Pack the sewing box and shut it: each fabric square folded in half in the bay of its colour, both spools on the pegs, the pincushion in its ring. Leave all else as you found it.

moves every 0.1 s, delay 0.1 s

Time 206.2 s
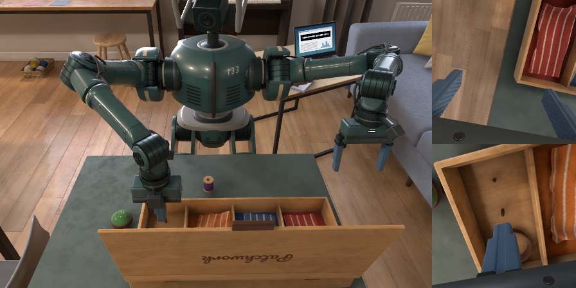C538 R468666382500600500600500503000e418592435 L591640402501598483400500496101e624602478

hold
R505499507500500500510
R511497515500500500521
R514495521
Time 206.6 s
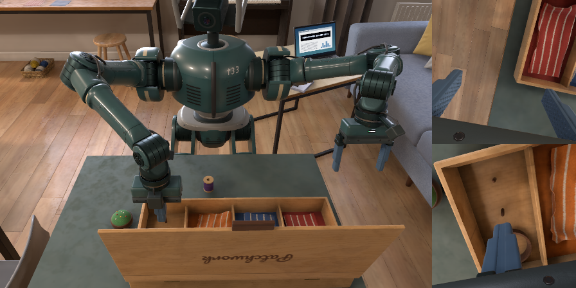C538 R469666383500600500600500503000e418591435 L591640402501598483400500496101e624602478

R516495524500500500525
R518496527
R521497530500500500518
R523498534
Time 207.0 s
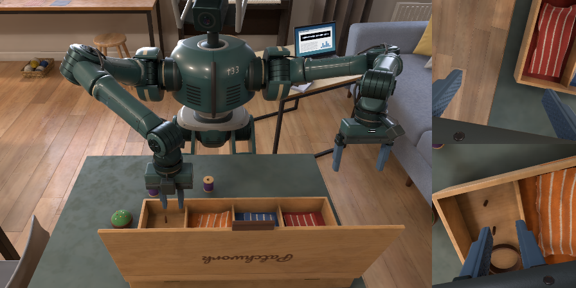C538 R476664393500600500600500503033e419587437 L591640402501598483400500496101e624602478

R524500537500500500510e509486506
R523502538e512486505
R523503538501500500504e513488504
R521503535
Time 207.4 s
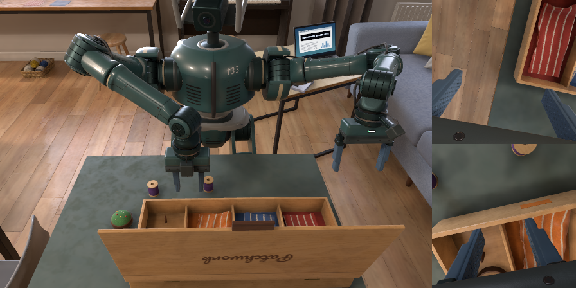C538 R485664408500600499600500503051e423582439 L591640402501598483400500497101e624601478

R518504533
R514507529
R512510525
R510512521
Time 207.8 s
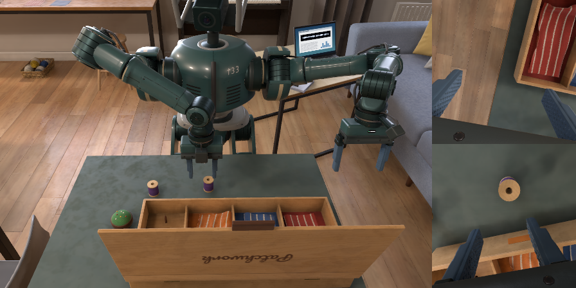C538 R493666422500600500600500503055e428578441 L591640403501598483400500496101e624601478

R508512518500500500506
R504508511
hold
R500500500500500499497
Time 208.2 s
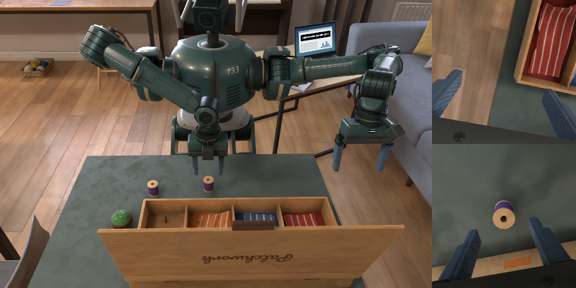C538 R496670429500600500600500503061e432578440 L591640403501598483400500496101e624601478

hold
hold
hold
R500506499
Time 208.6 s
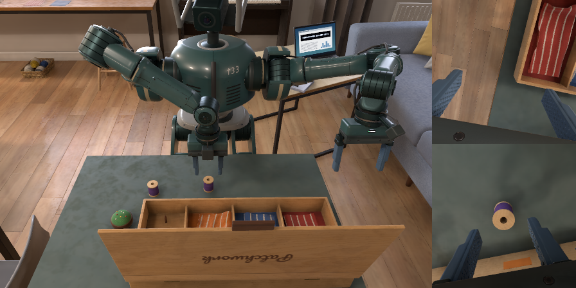C538 R496670429501600500600499503058e432578440 L591640402501598483400500496101e624601478

R500513499500500501494
R500520499
R500523499500500500496
R499524499
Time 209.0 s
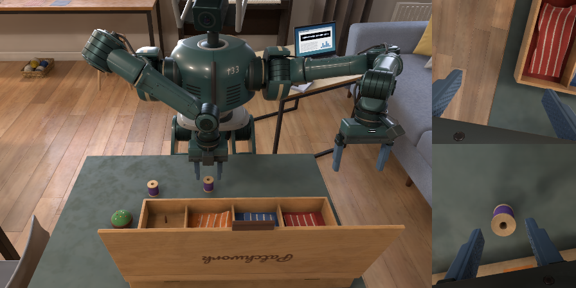C538 R496676429500600500600500503049e434579439 L591640402501598483400500496101e624601478

R499525500
R500521500
R500516500
R500509500
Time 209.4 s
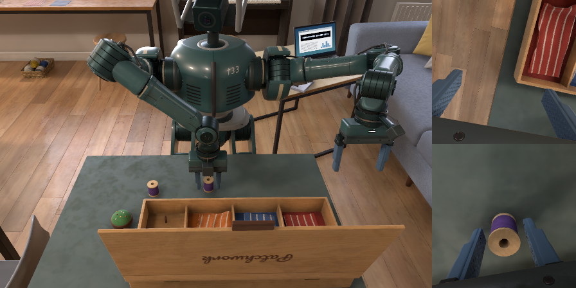C538 R496686429500600500600500503048e437584435 L591640402501598483400500496101e624601478

R500504500500500500503
hold
R500499500500500500495
hold
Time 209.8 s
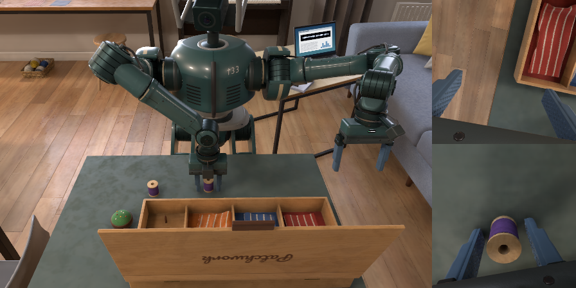C538 R496687429500600500600500503051e438585435 L591640402501598483400500496101e624601478

hold
hold
R500500500500500500460
R500500500500500500460
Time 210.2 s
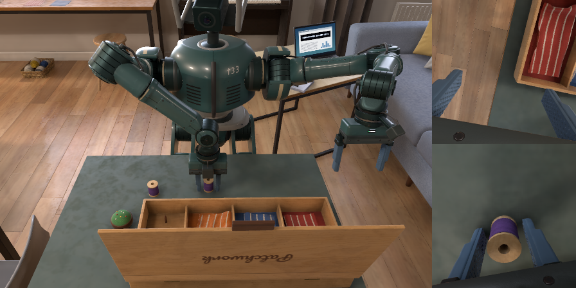C538 R496687429500600500600500503042e438585435 L591640402501598483400500496101e624601478

R500500500500500500462
hold
hold
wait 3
R500493500
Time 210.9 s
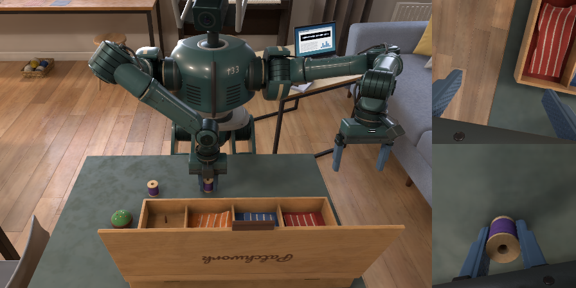C538 R496687429500600500600500503031e438585435 L591640402501598483400500496101e624601478

R500485499
R500481499
R500481500
R499480499
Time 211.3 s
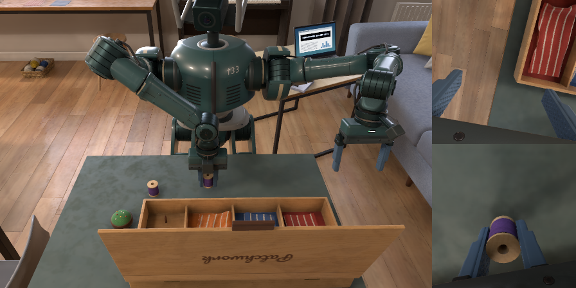C538 R496681428500600500600500503031e436583436 L591640402501598483400500496101e624601478

R498479498
R495477493e489491509
R492476489
R489478484
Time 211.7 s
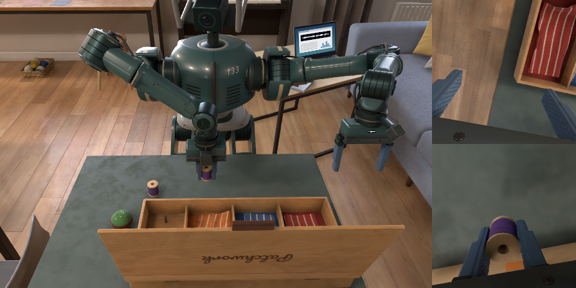C538 R494672427500600500600500503031e432579439 L591641403501598483400500496101e624602478

R487481480
R485488476
R484493475
R482497474
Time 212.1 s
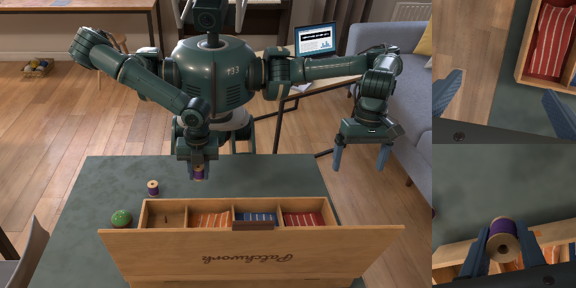C538 R489665418500600500600500503031e425579441 L591640402501598483400500496101e624602478

R481497471
R480498469
R480499469
R482500471
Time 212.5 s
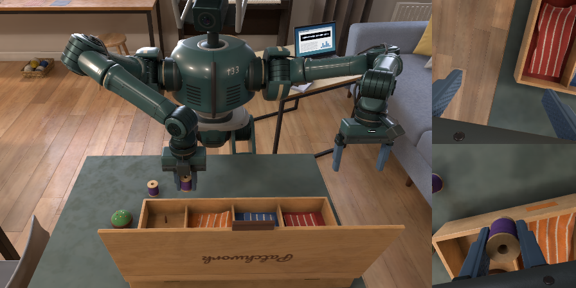C538 R481664405500600500600500503031e420583440 L591640402501598483400500496101e624602478

R484499472
R486500474
R487501476
R488503478
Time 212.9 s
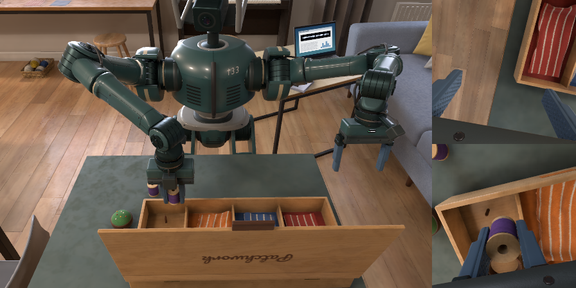C538 R474664394500600500600500503031e417587438 L591640402501598483400500496101e624602478

R490503480e502505496
R491503482
R492503483
R492504484
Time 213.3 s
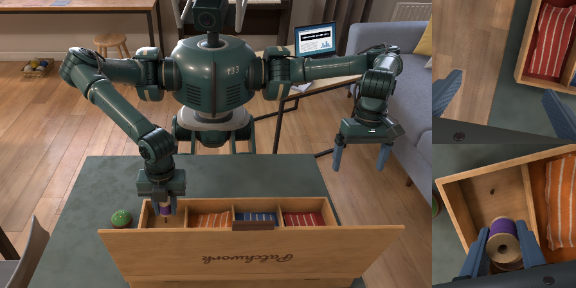C538 R470665386500600500600500503031e418589436 L591640402501598483400500496101e624601478

R494503485
R496502491
hold
hold
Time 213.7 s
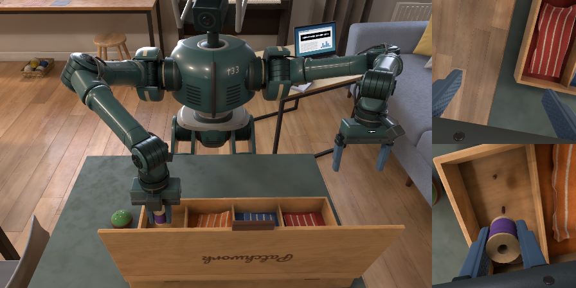C538 R468666381500600500600500503031e419592434 L591640402501598483400500496101e624602478

hold
R500503500
R500506500
R500509500
R501510500
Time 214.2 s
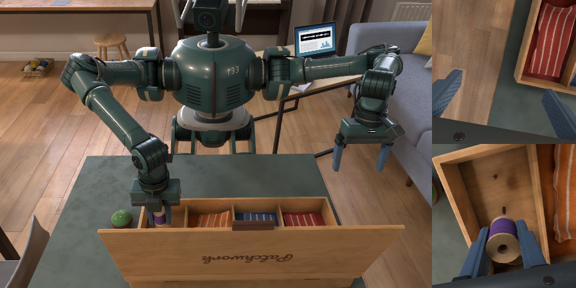C538 R468668381500600500600500503031e419593434 L591640402501598483400500496101e624602478

R501511500e497510496
R500512500e495513496
R499514500
R500515500
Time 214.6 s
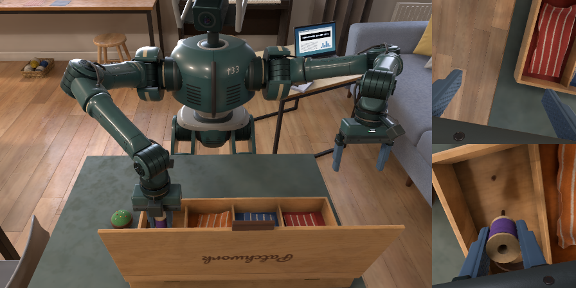C538 R468672381500600500600500503031e418596433 L591640402501598483400500496101e624601478

R500515500
R500515500
R500514500
R500512500
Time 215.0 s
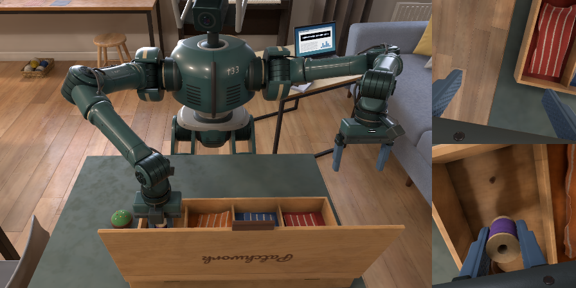C538 R468679381500600500600500503031e418600431 L591640402501598483400500496101e624602478

R500511500
R500511500
R500509500
R500507500
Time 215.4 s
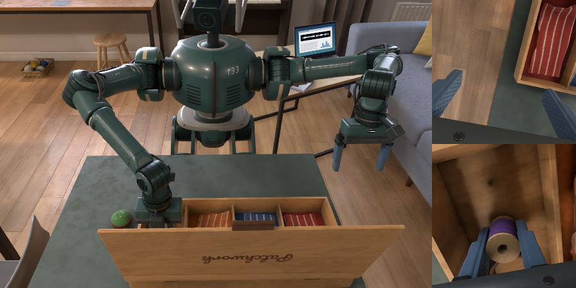C538 R468684381500600500600500503031e418602430 L591640402501598483400500496101e624602478

R500504500
hold
hold
R500500500500500500515
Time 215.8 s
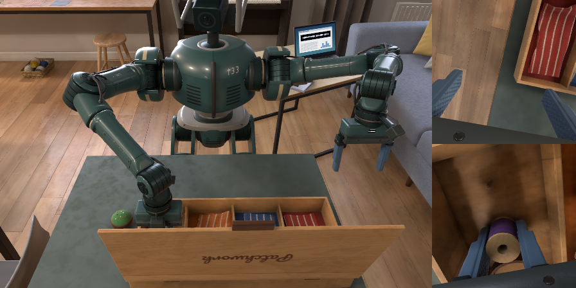C538 R468685381500600500600500503031e418603430 L591640402501598483400500496101e624602478

hold
hold
hold
hold
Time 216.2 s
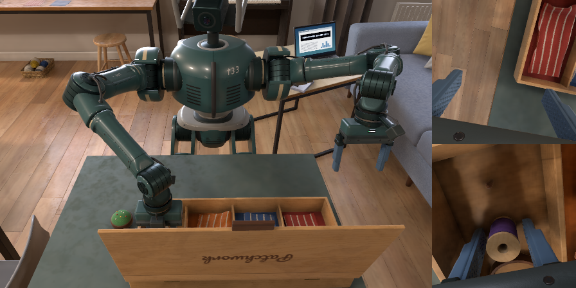C538 R468685381500600500600500503046e418603430 L591640402501598483400500496101e624602478

hold
R500492500
R500483500
R500477500
R500477500500500500504
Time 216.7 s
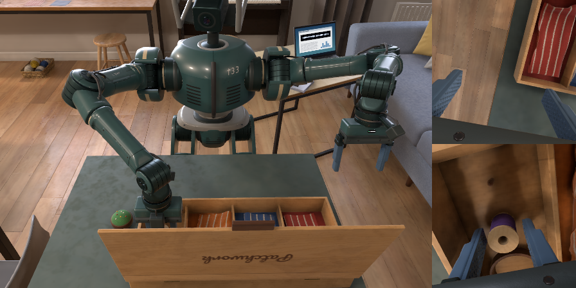C538 R468681381500600500600500503046e418602431 L591640402501598483400500496101e624602478

R500475502
R498472505500500500505
R496473512
R494478519500500500504
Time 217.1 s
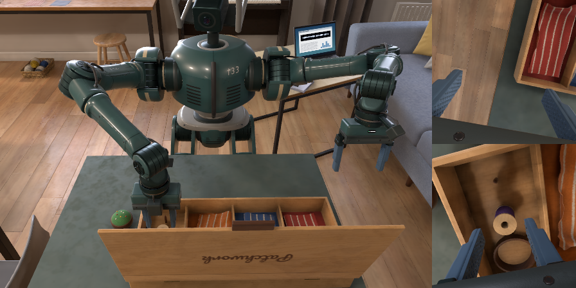C538 R467670382500600500600500503051e416597433 L591640402501598483400500496101e624602478

R491486527e482484516
R488494533500500500503e478486518
R486498538e475489520
R485499540
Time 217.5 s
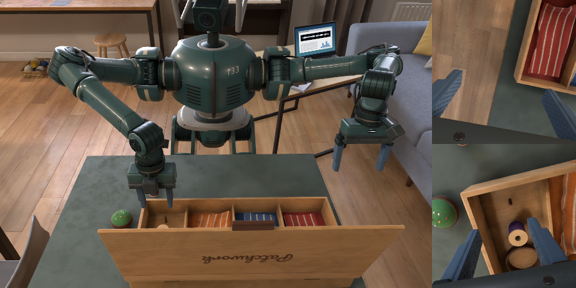C538 R463665394500600499600500503058e409590440 L591640402501598483400500496101e624601478

R487500538501500500500
R489502535e477502516
R491504531e478508513
R492506528e481508511
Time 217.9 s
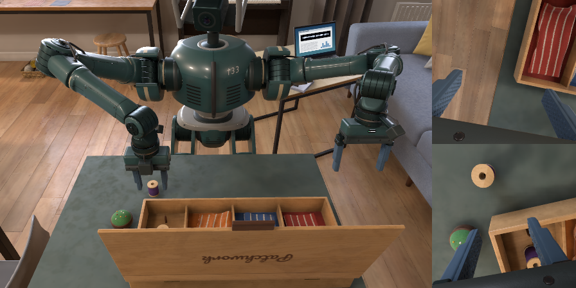C538 R458665410500600499600500503058e398588448 L591640402501598483400500496101e624601478

R493508525
R494508523
R495508521
R495508517e490508506
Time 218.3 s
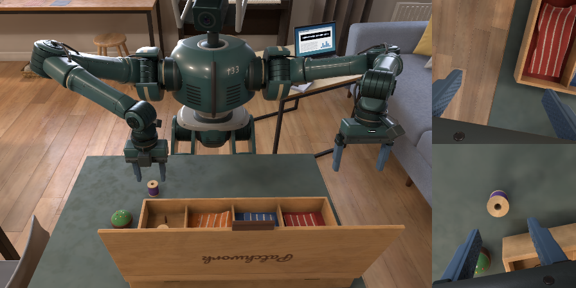C538 R455668420500600500600500503058e391591452 L591640402501598483400500496101e624601478

R497505510e493507503
R499502504
hold
hold
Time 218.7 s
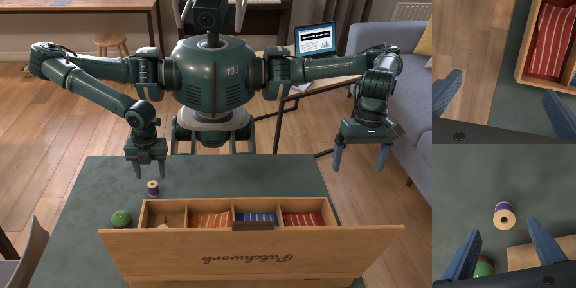C538 R454670424500600500600500503058e388593454 L591640402501598483400500496101e624602478

R500507499500500500503
R499514499500500500495
R499520500e499513493
R500522500500500500488e497518492
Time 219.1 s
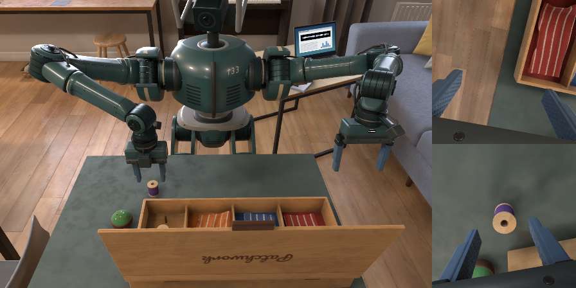C538 R454674424500600500600500503056e388594453 L591640402501598483400500496101e624602478

R500525500
R500524500
R500521500
R500516500
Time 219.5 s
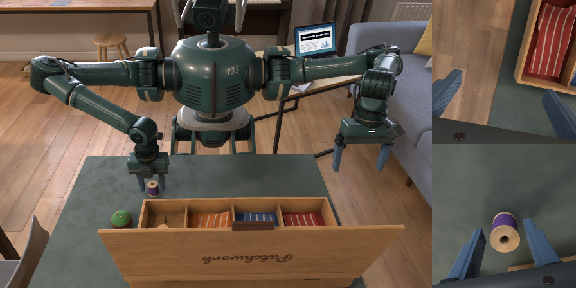C538 R454684424500600500600500503048e388601449 L591640402501598483400500496101e624602478

R500509500
R500503500500500500503
R500500500
R500500500500500500494
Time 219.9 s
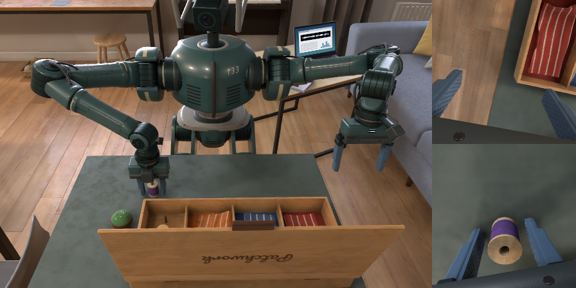C538 R454687424500600500600500503051e389603448 L591640402501598483400500496101e624602478

hold
hold
hold
R500500500500500500460
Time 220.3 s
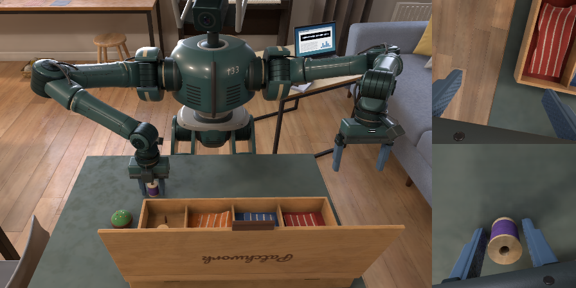C538 R454687424500600500600500503045e389603448 L591640402501598483400500496101e624602478

R500500500500500500460
R500500500500500500463
hold
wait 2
R500492500
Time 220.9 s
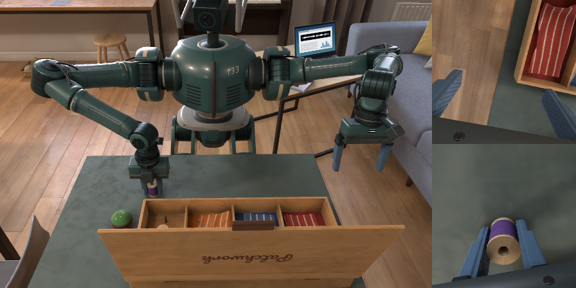C538 R454687424500600500600500503031e389603448 L591640402501598483400500496101e624602478

R500485500
R500480499
R500480499
R501478498
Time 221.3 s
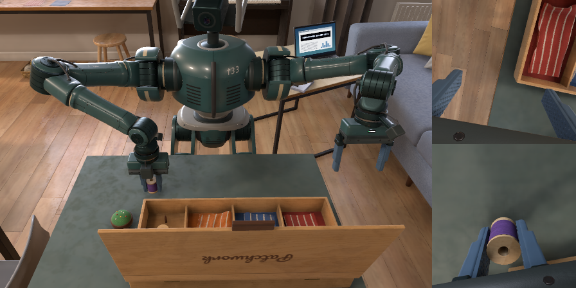C538 R454682424500600500600500503031e388601450 L591640402501598483400500496101e624602478

R503475496
R506472490
R508472484e509486498
R510478480e514488493
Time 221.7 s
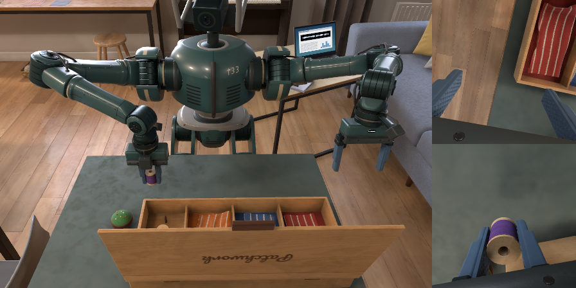C538 R455672421500600500600500503031e388597451 L591640403501598483400500496101e624601478

R512486476e516492489
R513493473
R513496471
R513498472
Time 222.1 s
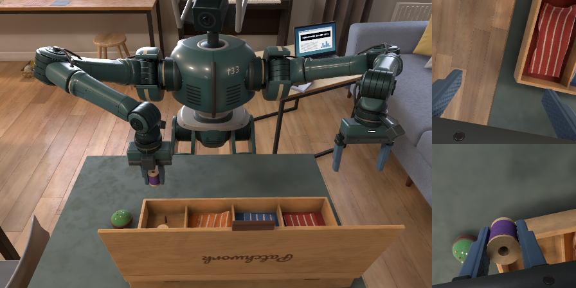C538 R460665412500600500600500503031e395594447 L591640402501598483400500496101e624602478

R512500474
R510502476
R508503479
R507504482
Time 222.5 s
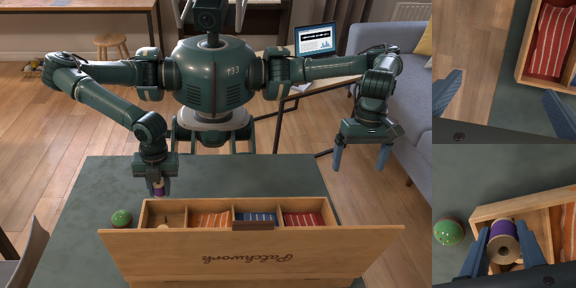C538 R465665401500600501600500503031e403595440 L591640402501598483400500496101e624602478

R506505485
R504503491
hold
hold
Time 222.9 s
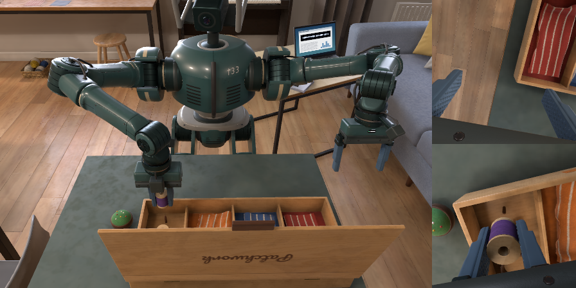C538 R467666395500600500600500503031e407596437 L591640402501598483400500496101e624602478

hold
hold
R500503500
R500506501
R500509501
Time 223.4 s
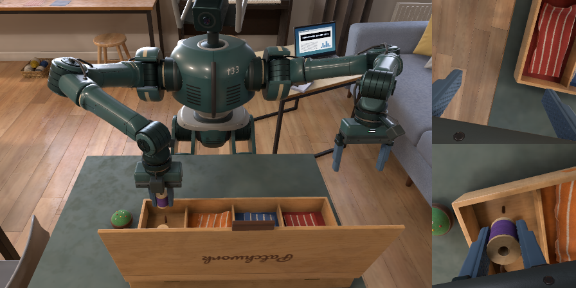C538 R467667395500600500600500503031e407596437 L591640402501598483400500496101e624602478

R500510501
R500512501
R500513500
R500514500
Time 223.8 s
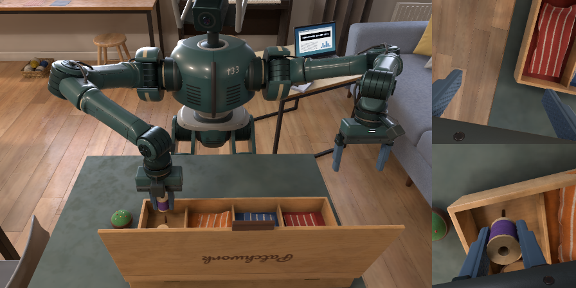C538 R467671395500600500600500503031e407598436 L591640402501598483400500496101e624602478

R501514500e502503498
R501515501e502503498
R500514500e502505497
R499514500e501506497
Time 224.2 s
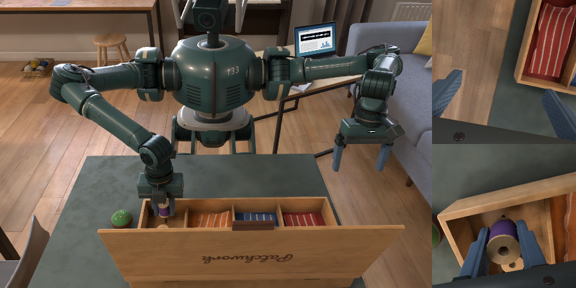C538 R468677395500600500600500503031e408600435 L591640403501598483400500496101e624602478

R500513500
R501511500
R500510500
R499509500
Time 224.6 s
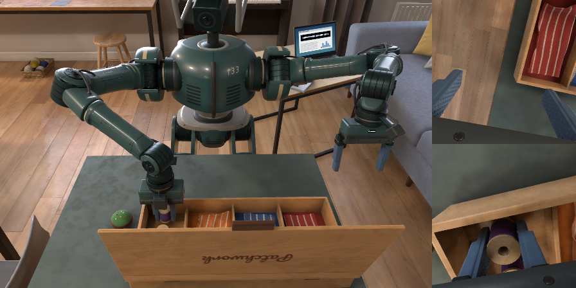C538 R468682395500600500600500503031e408603434 L591640402501598483400500496101e624602478

R499508500
R500505500
hold
hold
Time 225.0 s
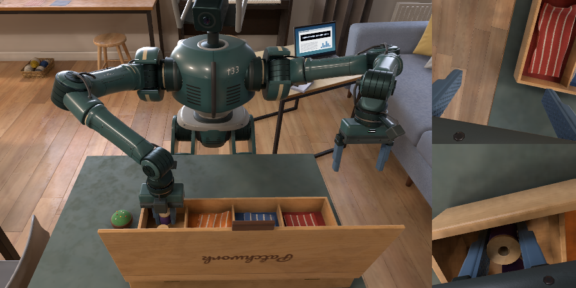C538 R467686395500600500600500503031e409604434 L591640402501598483400500496101e624602478

hold
R500500500500500500515
hold
hold
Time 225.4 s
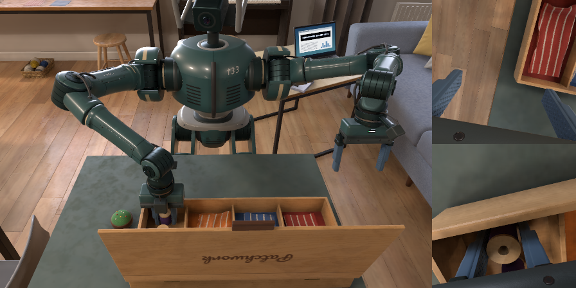C538 R467686395500600500600500503040e409604434 L591640402501598483400500496101e624602478

hold
hold
hold
R500491500
R499482500
